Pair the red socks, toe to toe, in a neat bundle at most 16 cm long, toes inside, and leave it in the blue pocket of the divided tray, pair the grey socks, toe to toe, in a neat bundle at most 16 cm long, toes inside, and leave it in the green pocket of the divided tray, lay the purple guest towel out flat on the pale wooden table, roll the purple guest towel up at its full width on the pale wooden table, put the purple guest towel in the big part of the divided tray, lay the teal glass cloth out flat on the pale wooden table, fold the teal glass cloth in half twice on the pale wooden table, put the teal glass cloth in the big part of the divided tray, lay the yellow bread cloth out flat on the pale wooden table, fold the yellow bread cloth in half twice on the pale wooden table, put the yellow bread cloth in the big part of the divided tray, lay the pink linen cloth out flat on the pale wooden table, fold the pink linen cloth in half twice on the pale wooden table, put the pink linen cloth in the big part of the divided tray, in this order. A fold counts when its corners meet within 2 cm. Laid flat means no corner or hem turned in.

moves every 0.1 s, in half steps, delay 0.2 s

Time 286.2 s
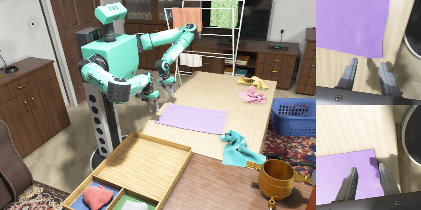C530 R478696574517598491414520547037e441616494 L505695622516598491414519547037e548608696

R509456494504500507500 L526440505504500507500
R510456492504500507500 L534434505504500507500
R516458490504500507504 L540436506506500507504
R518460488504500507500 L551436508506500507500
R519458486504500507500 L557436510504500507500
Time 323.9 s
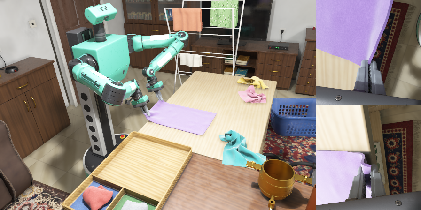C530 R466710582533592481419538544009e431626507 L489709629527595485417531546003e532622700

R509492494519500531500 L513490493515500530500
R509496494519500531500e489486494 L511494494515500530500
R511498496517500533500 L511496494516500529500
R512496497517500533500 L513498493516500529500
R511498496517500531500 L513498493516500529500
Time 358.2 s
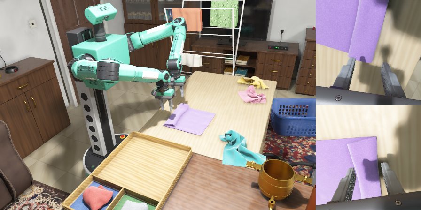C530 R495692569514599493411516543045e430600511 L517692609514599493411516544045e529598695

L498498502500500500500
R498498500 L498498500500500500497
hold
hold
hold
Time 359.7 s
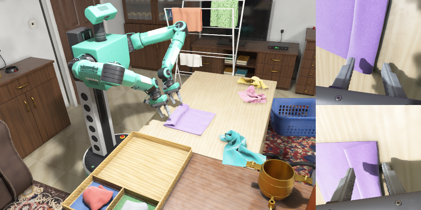C530 R495707569537591480421542544047e435607513 L517707609536591479420542544047e530606690

R511526496500500500503 L509524496e508542507
R509516496 L508516498e506536509
R506506499 Le503518505
R500504500500500500496
R498498500
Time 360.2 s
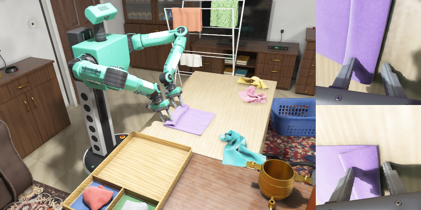C530 R497713567537591480421542544050e437611513 L520713608537591480420542544047e532614691

hold
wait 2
L498500500
R500500500
L500502500
R500502500
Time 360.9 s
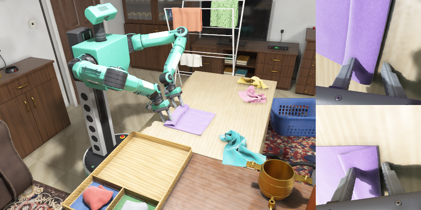C530 R498713567537591480421542544046e437611513 L520713608537591480420542544047e532614691

R500502500500500500494 L500502500500500500494
R502504500 L502502498
R502504498500500500488 L502502498500500500494
R503504497 L503500497
R503502497500500498483 L504502499500500500490
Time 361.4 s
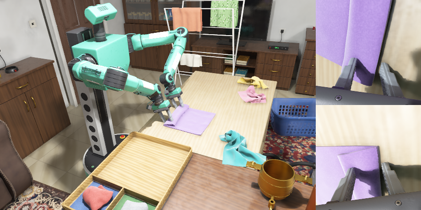C530 R498714567537591480420542544046e437612513 L520714608537591480420542544035e532615691

R504500499 L503502497500500500490
R502498500498500500490 L502502500500500500497
R502500498498500500490 L502502500
R503502497500500500497 L502502500500500500492
L502502498
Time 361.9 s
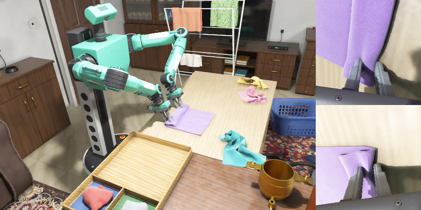C530 R499714567537591479420542543019e437612514 L521715607537591480420542544023e532615690

R502500500500500500493 L502502498500500500493
R502502498 L502502498
R502502498500500500497 L502502500
R502500498
hold
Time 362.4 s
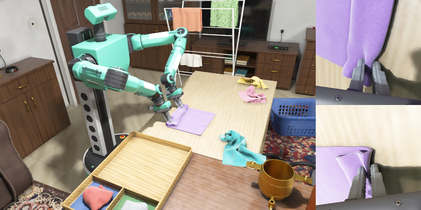C530 R500715566537591479420542543006e437612513 L522714607537591480420542544014e532615690

R500500500 L500502500500500500490
hold
R500502500 L500504500500500500497
R500502500500500500490 L500504500500500502495
L498502500500500502495
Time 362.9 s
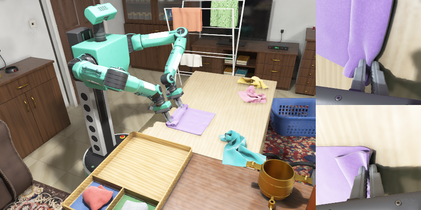C530 R500715566537591479420542543006e437613513 L522714607537590479421543543010e532615690

hold
hold
hold
L498502502
hold
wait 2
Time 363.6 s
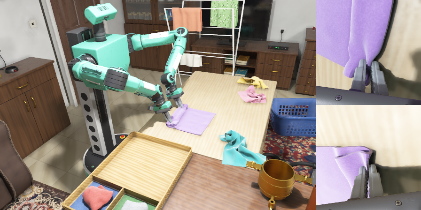C530 R500715566537591479421542544004e437613513 L522714607537591479420542543009e532615691

R489502504 L489504506502500502500
R480500510501500504500 L478502513503502503500
R467496519503500505500 L467500519504502507500
R460492525504500507500 L460498525506500509500
R454486526507500513500 L453494528509500514500
R454480524510500518500 L453488528512500520500
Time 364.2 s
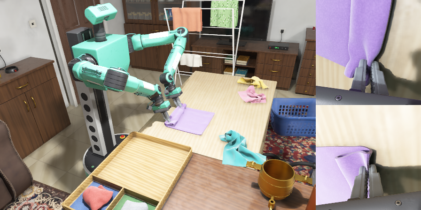C530 R496714569535592481420540544004e437612513 L518713609534592480420540544009e532614692

R461474521511500524500e491474498 L460480523513500524500
R474472514514500526500e492474500 L475472516516500525500e495472507
R493468504515500530500 L493466506516500529500e495472505
R505466495517500531500 L505466497517500531500e497482503
R512472491519500533500 L510474492517500533500
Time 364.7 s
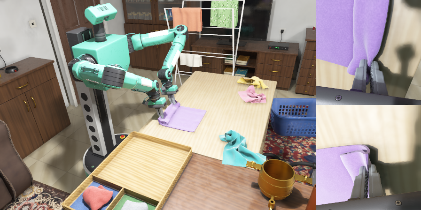C530 R487709573518598489414521547004e434607512 L509709615517598491414519548007e531609694

R512484491519500533500 L514482491517500533500
R514492491517500533500 L516490488517500533500
R518496488517500533500 L518496488517500531500
R520498488517500533500 L520498488519500531500
R519496486517500531500 L522498487519500531500e501532459
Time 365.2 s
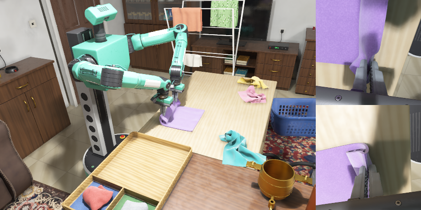C530 R491703571489599505413488548004e435611512 L513704612488599506413486548006e531612692

R521498485517500531500 L523498485517502531500e500534451
R524500487517500531500 L525500484517500531500e497538447
R526510486517500533500 L526510486517500531500
R528518486517498533500 L524518487517500531500
R526524488517498531500 L524524487517500531500
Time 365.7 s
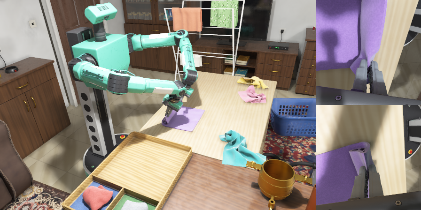C530 R497703567462590521421457544004e442621517 L519704608461589521422455543006e531621681

R521526491515500530500 L522526487516500529500
R515524493511500524500 L514524491513500524500
R507518494510500516500 L505518497510500516500
R502508498 L500510500
R498502500
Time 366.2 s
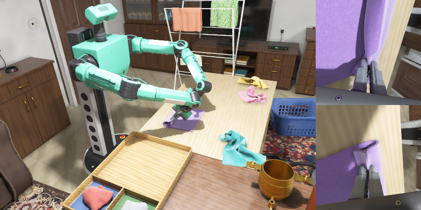C530 R504710564441574532435433536004e452635528 L525710604440573532436432536006e527635667

L498498500500502500500
R498498500500500502500
hold
L498500502
hold
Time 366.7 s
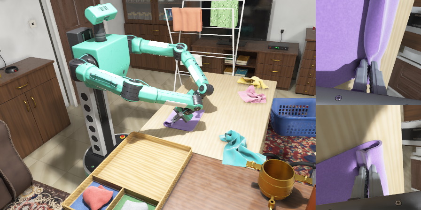C530 R504710564440572533436431535004e452636529 L525711604439572534438430535006e527636666

hold
R496498501
L497498503
R496498501
hold
hold
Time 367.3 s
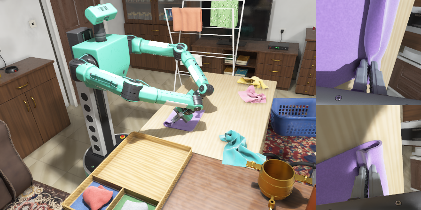C530 R504710564439572533436431535004e452636529 L525711605439572534438430535006e527636667

R498496500500500500514 L498496500500500500514
R500492500500500500520 L500494500500500500519
R503488497 L502490500
R507486494500500502500 L507486496500498498500e497492486
R520486490 L516486490
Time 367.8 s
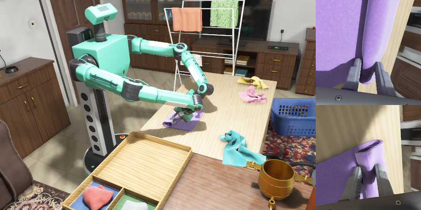C530 R504709563439572533436431535024e452635529 L526710604439572534438430535025e527636667

R530488485500500500503 L526486486
R529488484 L524488487
R521486485500500498505 L520484490500500498507
R510476492493500487500e499470496 L511476494493500487500
R501468496487498476504 L505466497487500476512
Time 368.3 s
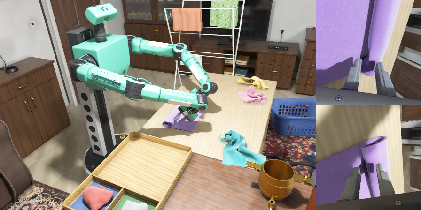C530 R511706560439572533437431535032e456636534 L531707601439572533437431535025e526634662

R498460498483500469500 L500458502483500469500
R497462503483500469503 L500458502483500469500
R498466500483500469500 L502464502483500469500e509444543
R494476501483500469500 L498472500483500469504e506448538
R491480504483500469500 L491480506484500471500e505456542
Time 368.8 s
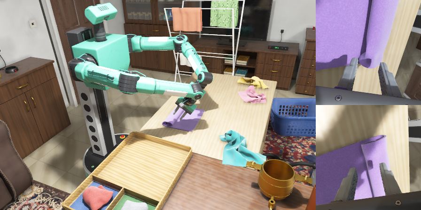C530 R511698559459589522422454542039e448620524 L533698601460589522422454543037e529620674

R486478511483500469503 L486482509484500471500
R481482516484500471500 L479486515484500471500
R475484518484500471500 L475486518483500469503
R469484519485500470500 L470486521483500469500
R463486520485500468503e468452484 L464486522483500469500e496458538
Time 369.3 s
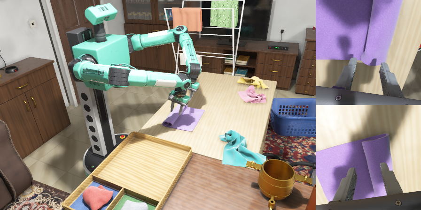C530 R508694562485599507413483547042e439608516 L529694603485599508414483547044e530608686

R458490523485500468500 L458488525484500471500e493458534
R454492526484500471500 L457492528484500473500
R460494523487500476500 L462496522487500478500
R471494518490500484500 L473496516490500484505
R484498510496500491500 L485498507496500491500
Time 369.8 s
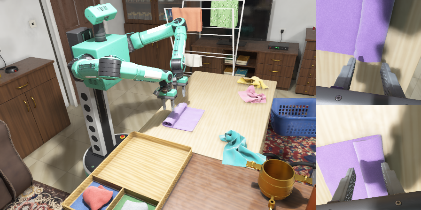C530 R497692568511599493413513547045e432596514 L519692609511599493413513548044e529598696

R493498504499500496504 L495498503499500496500
hold
hold
R498498500500500500497
L498498500500500500503
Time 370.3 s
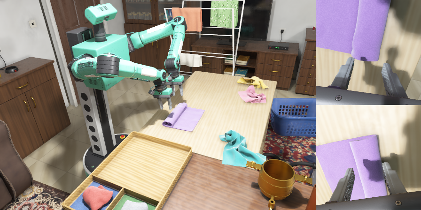C530 R495692569515598492414518547049e431595513 L518692610515598491414517547049e528597696

hold
L498500500500500500496
hold
hold
hold
